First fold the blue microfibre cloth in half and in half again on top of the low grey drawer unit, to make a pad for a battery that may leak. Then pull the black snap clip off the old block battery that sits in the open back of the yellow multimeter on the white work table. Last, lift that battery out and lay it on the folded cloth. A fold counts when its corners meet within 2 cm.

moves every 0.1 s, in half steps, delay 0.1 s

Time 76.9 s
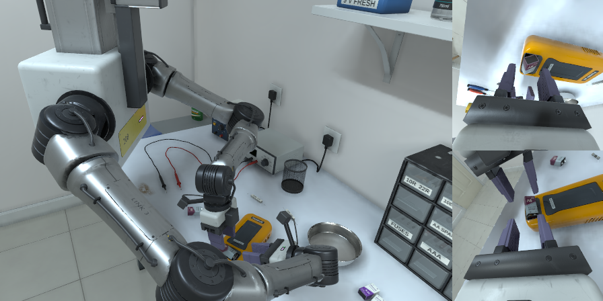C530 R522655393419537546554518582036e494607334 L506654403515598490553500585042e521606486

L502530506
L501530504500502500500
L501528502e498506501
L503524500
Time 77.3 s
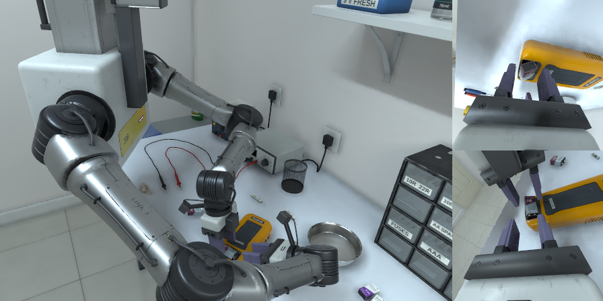C530 R522655393419537546554518582036e494608334 L507660404514598490554500584042e521609487

hold
L500504500
hold
L500500500500500500460
L500500500500500500460
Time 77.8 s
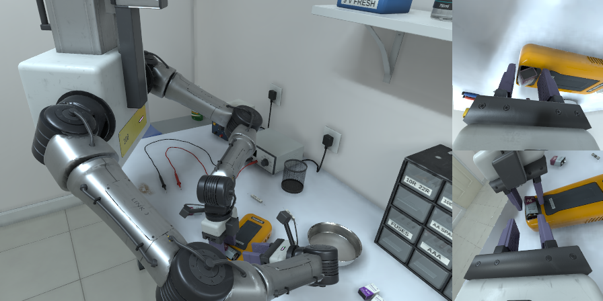C530 R523655393419537546554518582036e494608334 L507662404515598490554500584042e520610487

L500500500500500500460
hold
hold
L500500500500500500468
hold
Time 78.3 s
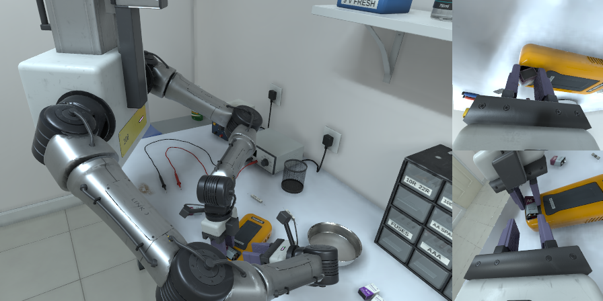C530 R523655393419537546554518582036e494608334 L507662404515598490554500584028e520610487

L500500500
L500494500502500499500
L500484500500500497500
L500478500501500492500
L500484500503500483500
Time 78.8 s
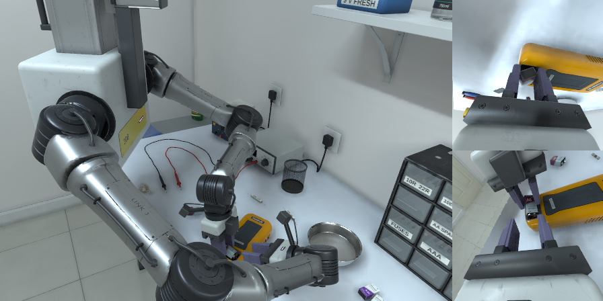C530 R522655393419537546554518582036e494608334 L507660404516598491554499584028e521608487

L500492500503500473500
L500496500505502466500
L500498500506502464500
L500498500505500462500
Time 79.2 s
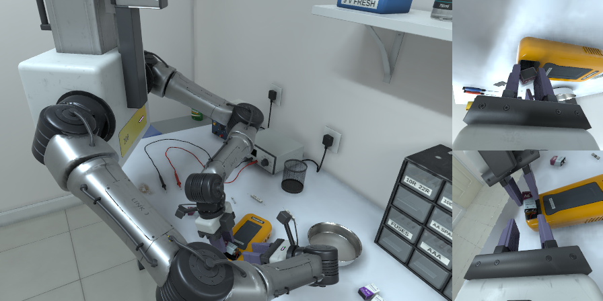C530 R522655393419537546554518582036e494608334 L507659404535593493553486584028e521605482

L500500500506500464500
L500500500505500466500e493484463
L500500500505500472500
L500498500503500480500
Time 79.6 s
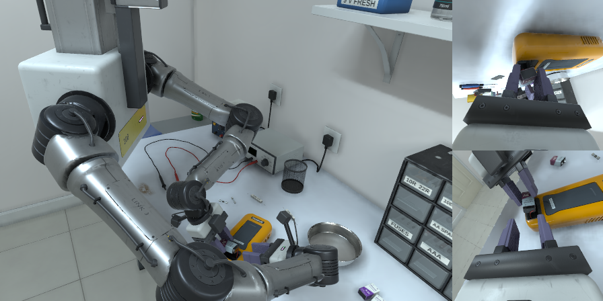C530 R522655393419537546554518582036e494607334 L507659404558582496547470583028e519602475

L500500500502500489500
hold
hold
hold
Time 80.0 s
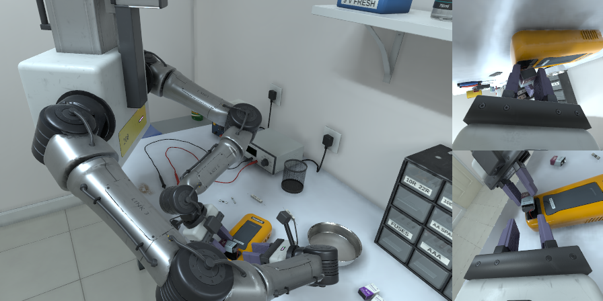C530 R522655393419537546554518582036e494607334 L507659404564577497545466583028e519602473

R491500509
R482500516502500499500
R477502519
R476502518
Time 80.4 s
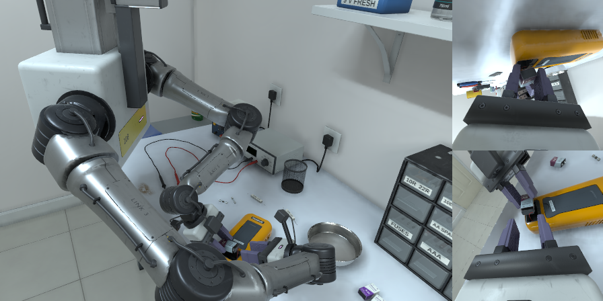C530 R520655395419537546554517582036e493608333 L507659404563577497545466583028e519602473

R479502515502500499500
R482502513
R484504512
R484504509
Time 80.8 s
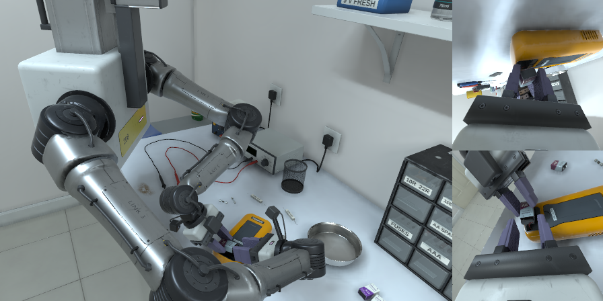C530 R516655399419537546554516582036e491609332 L507659404563577497545466583028e519602473

R489502505
hold
hold
R503500500500500500496
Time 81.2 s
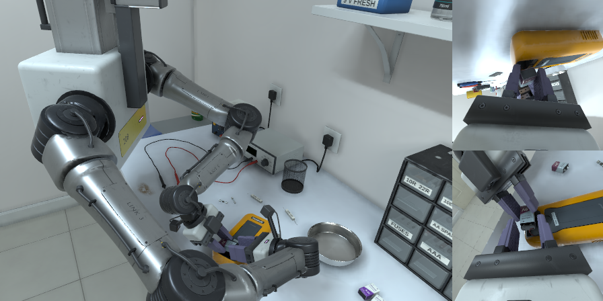C530 R514656400419537546555516582036e491609332 L507659404563577497545466583028e519602473

hold
R500500500
R500500500500500500496
hold
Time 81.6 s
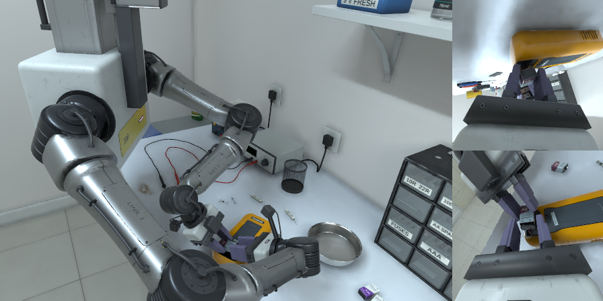C530 R514656400419537546554516582029e491609332 L507659404563577497545466583028e519602473

R500500500501500502496
hold
R500500500500500500496
hold
R500500500500502500496
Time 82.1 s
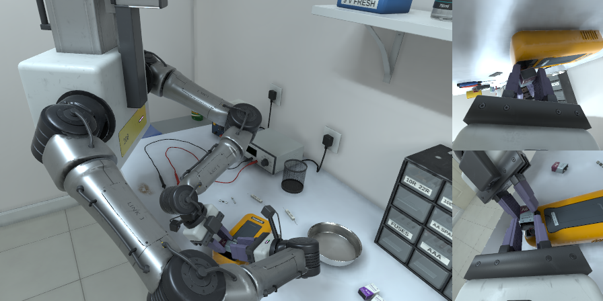C530 R514656400419537546554516582025e491609332 L507659404563577497545466583028e519602473

hold
R505498496500500500500
R513496493
R517496490
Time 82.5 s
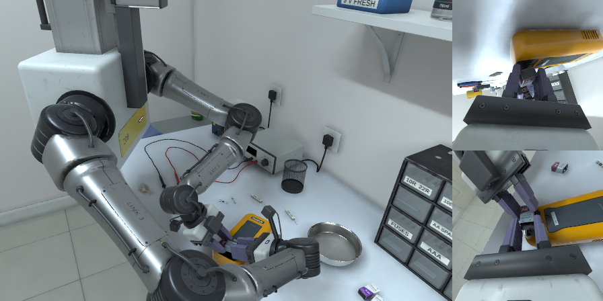C530 R515656399419537546555516582024e491609332 L507659404563577497545466583028e519602473

R519496489e511488505
Re507490503
R503500498
hold
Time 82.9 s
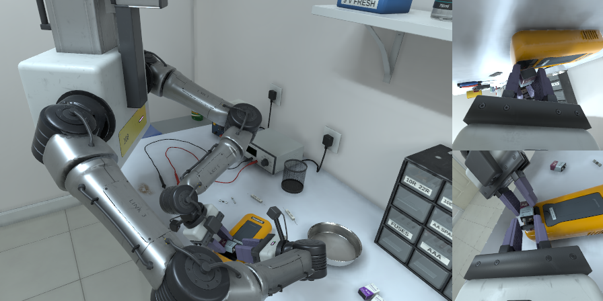C530 R517655398419537547555516582024e492608333 L507658404563577497545466583028e519602473

hold
L498492501
L495482504
R495502504 L494470505
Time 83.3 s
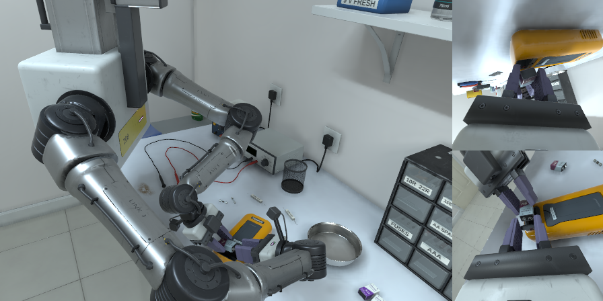C530 R517655398419537546555516582024e492608333 L507657404563577497545466583028e519602474

R489504508 L490460507
R483506510 L493452517500500503500
R484508509 L497450530500498507500
R485506511 L507458544501496514500e524466544
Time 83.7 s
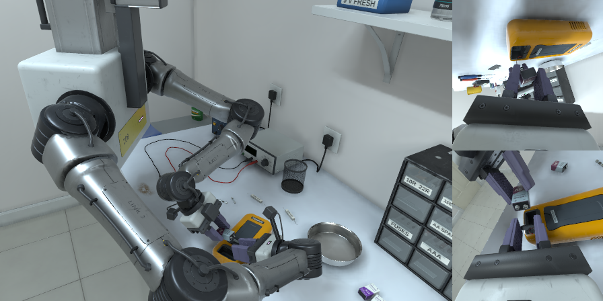C530 R514656399419537546555516582024e491609332 L505648408561579497546468583028e522598477

R489506508500500500518 L515468555500494520500e529452558
R494502505 L521476564499494523500e528458573
L522480565499494523500
L522482565499494523500
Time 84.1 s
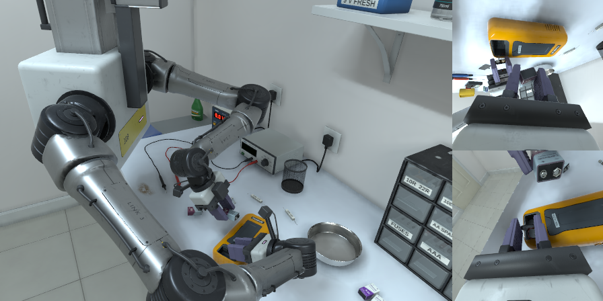C530 R513657400419537546555516582024e491609332 L509642421549587499547475585028e527591491

R500500500 L522480565499494523500
L522480565499494523500
L522480565500494524500
L521480564500494524500
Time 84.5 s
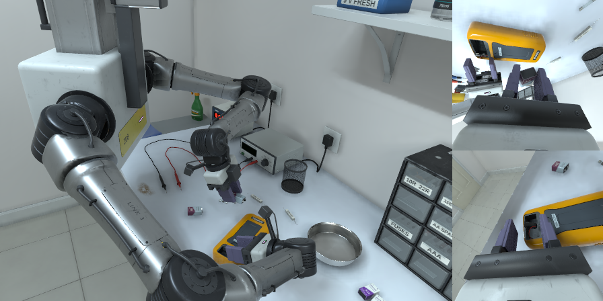C530 R513657401419537546555516582042e491609332 L514638434533594500547484587028e529589510

R502498499 L521480564499494523500e494484583
R510492493 L521480564499494523500e491480583
R521480485 L522480565499494523500
R530464466498500497500 L520480562499494523500
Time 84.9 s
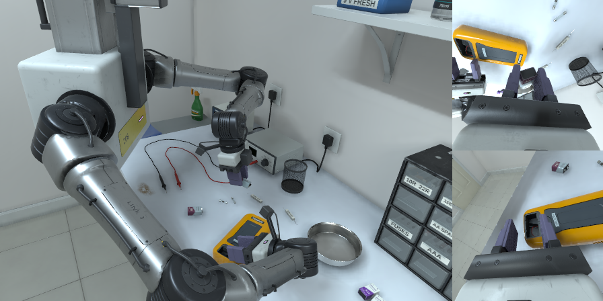C530 R515655399419537546555516582042e491608332 L518633448517599500545492589028e527586528

R529452447494500492500 L518482556498494521500
R506450427490500483500 L517484547498496518500
R482452414486500478500 L512488538501496514500
R469452409484500474500 L509492526500496510500
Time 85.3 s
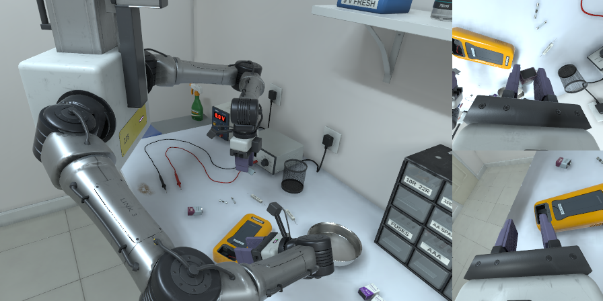C530 R517646388423546544556515581042e489602326 L522630457504600500543498590028e524585538

R468452407484500474500 L506494518500498507500
R472450409484500474500
R472450409484500474500e426444442
R472454417485500476500e432448453
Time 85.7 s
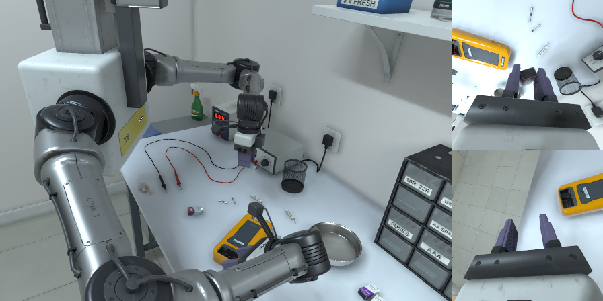C530 R510635366435567537560514579042e471588308 L523629461500600500542500591028e522584542

R475460424486500481500
R483472446489498485500
R489482464493498490500
R496490484 L501500502
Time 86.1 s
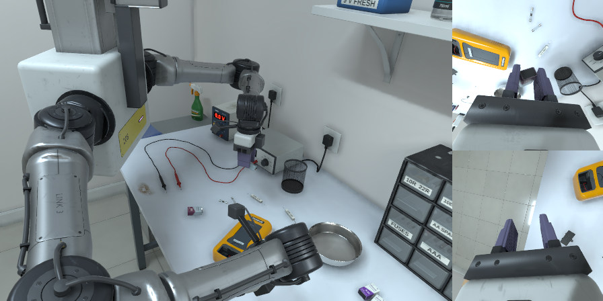C530 R506628354444577531561513578042e460582302 L523629460500600500542500591028e522584542

hold
R500500500500500500500
hold
hold
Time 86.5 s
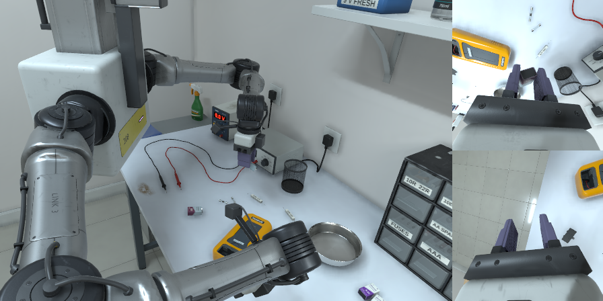C530 R505628353444577531561513578042e459581302 L523629461500600500542500591028e522584542

B499502506
B497505517
B494509529
B491513541
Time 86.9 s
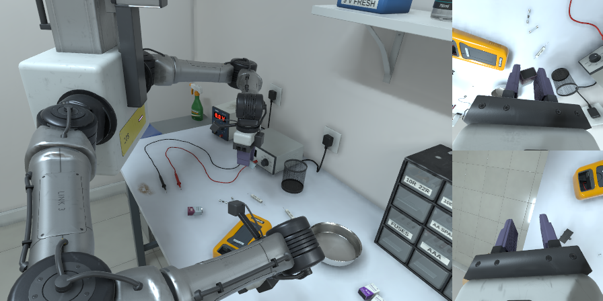C530 R509628358443577528557513581042e465581306 L521629466500600500538500593028e517584549

B489517551
B488521560
B487524567
B487527574
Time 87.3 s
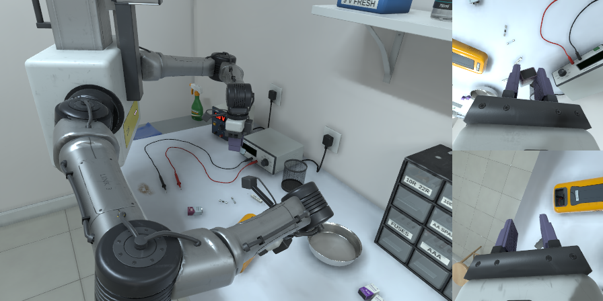C530 R518628383439577518543513589042e483581324 L512629492500600500522500598028e494584572

B488529578
B490530580
B491531581
B493531579
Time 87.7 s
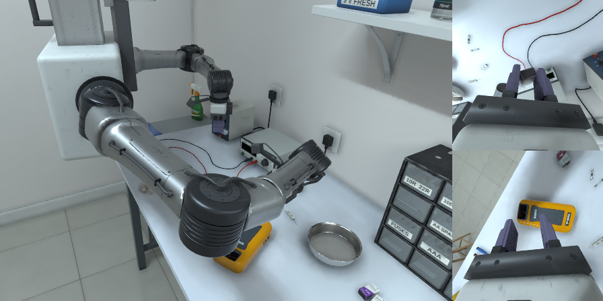C530 R526628421436577504521513597042e506581355 L495629525500600500499500600028e460584599

B495530576
B497528570
B499525564
B500521554
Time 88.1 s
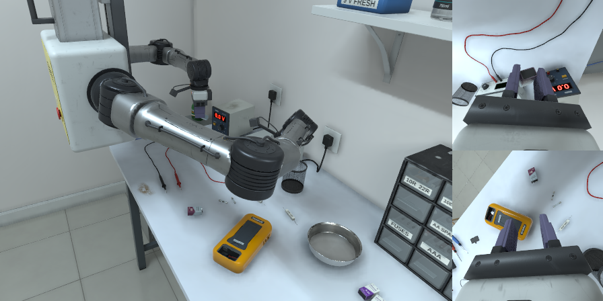C530 R528628457437577490500513599042e522581388 L476629552500600500478500598028e426584617

B501516545
B501512533
B501508522
B501504510
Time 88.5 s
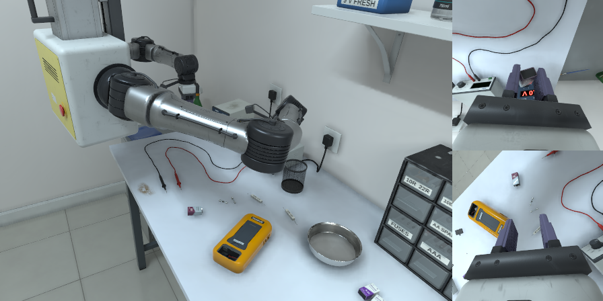C530 R527628475438577484490513599042e529581406 L465629565500600500468500595028e409584623

hold
hold
hold
hold
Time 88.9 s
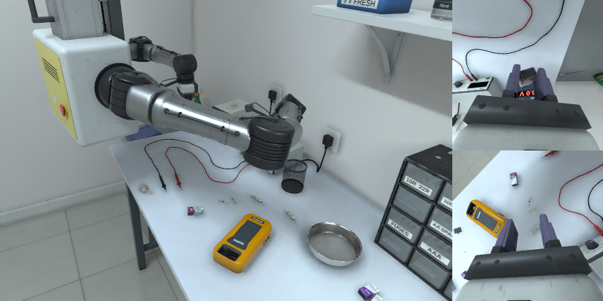C530 R527628475438577484490513599042e529581406 L465629564500600500468500595028e408584624

hold
hold
hold
L490506511
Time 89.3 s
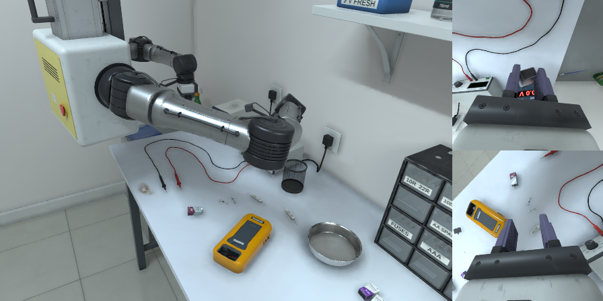C530 R527628475438577484490513599042e529581407 L465629565500600500468500595028e408584624

L478514525502498498500
L464526543503496494500
L452534556505494493500
L442540567505494493500
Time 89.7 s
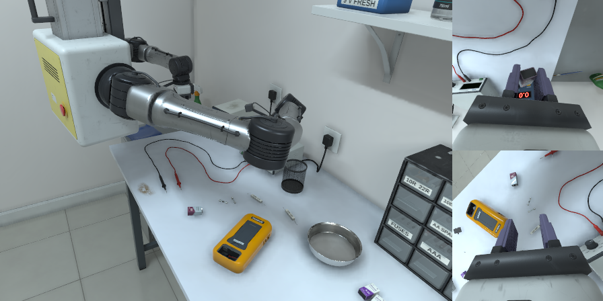C530 R527628475438577484490513599042e529581407 L458634573503600502465499594028e397586627

L437542572505494493500
L435544574505494493500
L435544574505492493500
L435544574505492493500e389496503
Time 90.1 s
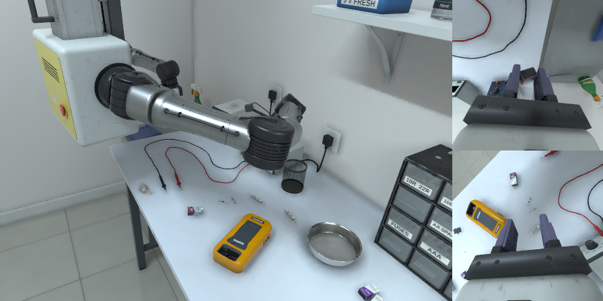C530 R527628475438577484490513599042e529581407 L445643588509599506461498592028e374589631

L435544576505494491500
L435544576507494491500
L435544576507492493500
L437544574505492493500
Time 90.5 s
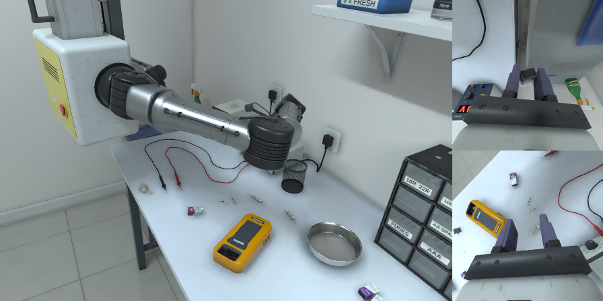C530 R527628475438577484490513599042e529581407 L432653604514598511456497590028e351588629

L437544574505494491500
L437544576505494491500
L435544576505492493500
L435544574507492493500
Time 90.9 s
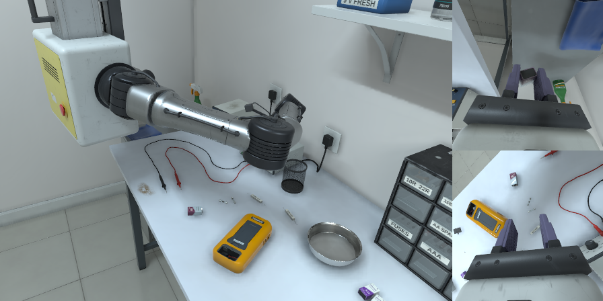C530 R527628475438577484490513599042e529581407 L419662620520597514451497587028e335586624

L435544574507494491500
L435544574505494491500
L435542576505494493500
L437542576505492493500
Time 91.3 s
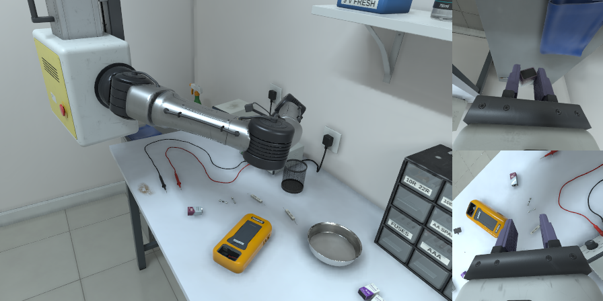C530 R527628475438577484490513599042e529581407 L407670634524595519448497585028e327584621

L437544576505492491500
L437548572505494491500
L438552568507494493500
L450568558505494495500
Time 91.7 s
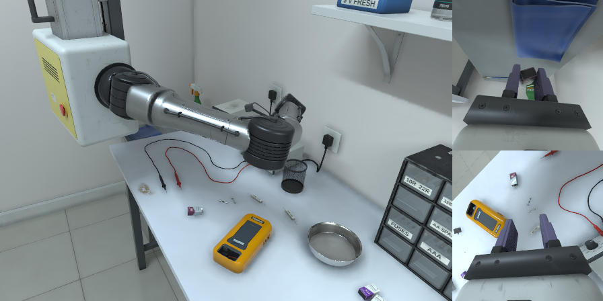C530 R527628475438577484490513599042e529581407 L392682651529592524443497582028e323583618

L462580543503496496500e529530512
L480582526502498498500e538534515
L495574509
L502558500
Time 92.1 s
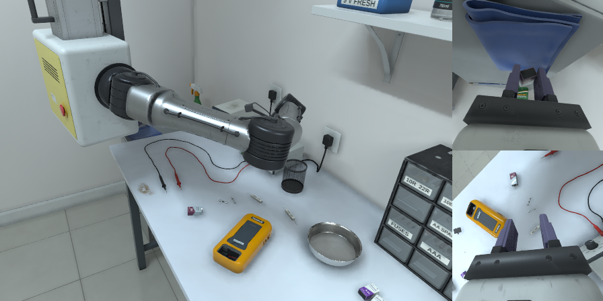C530 R527628475438577484490513599042e529581407 L387698658531591526441496581028e330591621

L500544498
L500532500
L500526498
L500514500
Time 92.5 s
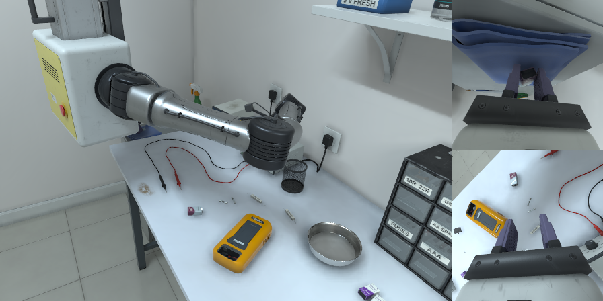C530 R527628475438577484490513599042e529581407 L387706658531592526441496581028e334596621

hold
hold
hold
L500500500500500498511
hold
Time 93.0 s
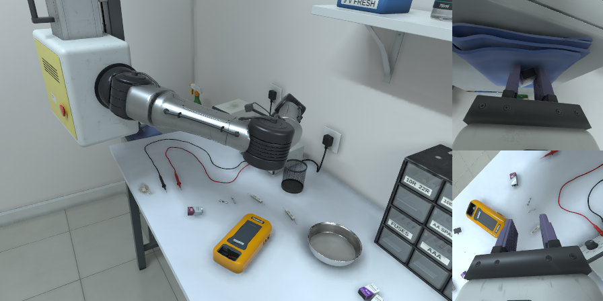C530 R527628475438577484490513599042e529581407 L387706658531591526441497581028e334596621

hold
hold
hold
hold
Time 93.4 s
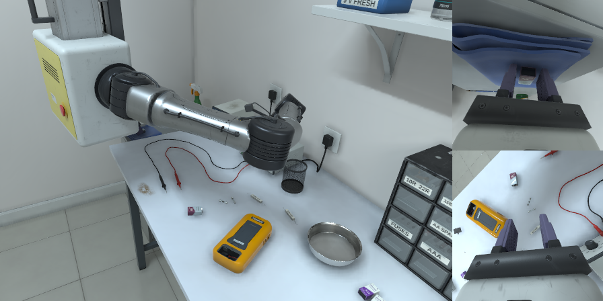C530 R527628475438577484490513599042e529581407 L387706658531591527441497581039e334596621

L500492500
L500476500
L504454501500500502500
L508434499497500504500
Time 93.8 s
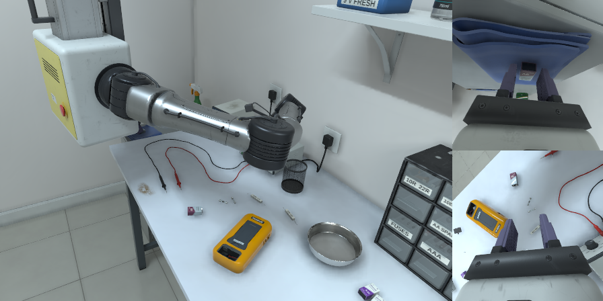C530 R527628475438577484490513599042e529581407 L387702657531591527441496581039e331593621

L522422499493500507508
L541418496488500512500
L558418492483500518516
L566420491483500520500
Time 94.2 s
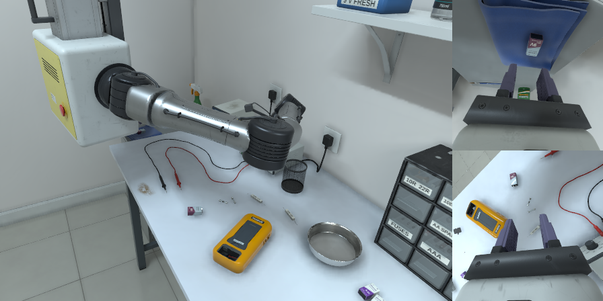C530 R527628475438577484490513599042e529581407 L394685657523595520441497581044e329586622

L568422491481500520518
L568422491481500522500
L564426491483500520506
L558434492485500518500e552490521
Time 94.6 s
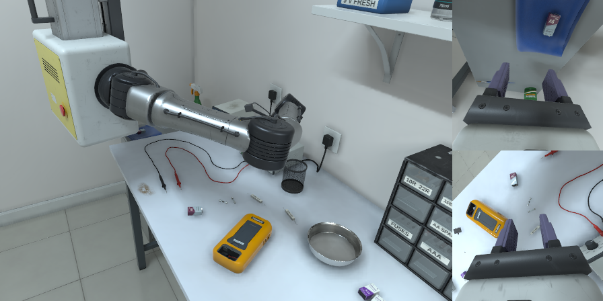C530 R527628475438577484490513599042e529581407 L408668654508599507442499581068e337584625

L545446494488500514500e548488519
L533462497490500511500
L518478499493500507500
hold
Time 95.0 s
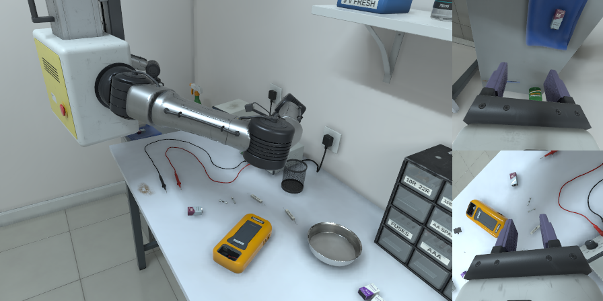C530 R527628475438577484490513599042e529581407 L416660653500600500442500581068e344582628

L500498500500500500503
hold
L500500500
hold
